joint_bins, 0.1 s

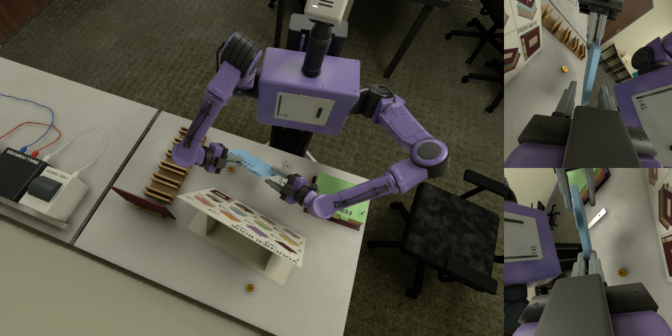R joints 155 -11 -23 122 84 -111 -71, 341 -198 182, -35 70 -62, 72 -22 -66, 9. L joints 111 29 52 105 34 -60 -58, 363 -66 162, -49 -83 -25, -72 23 66, 42. Torso joints 631. Base. Camera 775 -68 1048, -43 -8 -90, -19 98 1

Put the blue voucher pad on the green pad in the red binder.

128 128 128 128 128 128 128 2 127 127 128 128 128 128 128 115 128 128 128 128
